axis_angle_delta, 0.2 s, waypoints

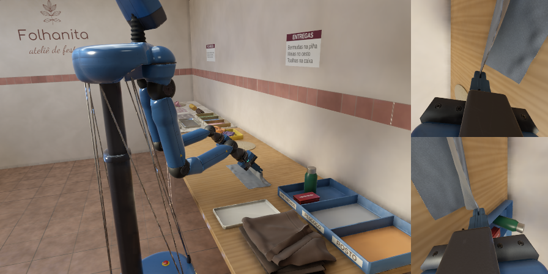R 599 -87 103, 74 -1 -68, 68 -2 74, 2. L 606 266 102, 73 -1 -68, -68 2 -73, 2. Base. Camera -116 -1397 720, 29 92 -28, 95 -31 -4

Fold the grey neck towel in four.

right position: -1.0 0.0 -1.1; rotation: -0.27 -0.96 0.00 0.5; gripper: 0.0
left position: -1.2 0.2 -1.2; rotation: -0.26 -0.96 0.00 0.5; gripper: 0.0
base: 0.0 0.0 0.0
